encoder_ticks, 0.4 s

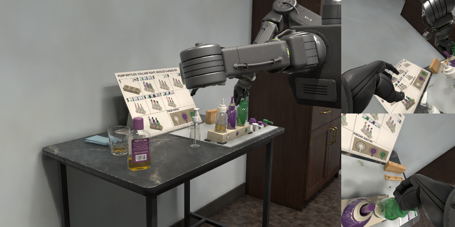R joints 124 18 -136 126 74 -74 147, 443 -129 135, 0 0 -100, 74 -68 0, 0, tips 17 46 96, 19 51 104, 5 47 101, -8 33 49, -18 33 45. L joints 76 77 -89 134 10 -16 71, 474 140 222, 48 -43 -77, -57 52 -64, 25, tips 6 -21 104, 17 -79 105, 5 -37 53, -9 -36 47, -18 -35 42. Torso joints 653. Base. Camera -310 1153 397, 65 -73 -20, -75 -66 -1
3459,2252,497,3480,2891,1206,3718,0,17,46,96,19,51,104,5,47,101,-8,33,49,-18,33,45,2908,2926,1032,3575,2160,1861,2855,25,6,-21,104,17,-79,105,5,-37,53,-9,-36,47,-18,-35,42,653,0,0,2048

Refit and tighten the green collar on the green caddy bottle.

3451,2130,474,3299,3242,1149,3945,21,12,20,105,20,55,105,5,56,105,-9,34,56,-18,33,49,2910,2926,1032,3576,2162,1860,2854,25,6,-21,104,17,-78,105,5,-37,53,-9,-35,47,-18,-35,42,652,0,0,2048
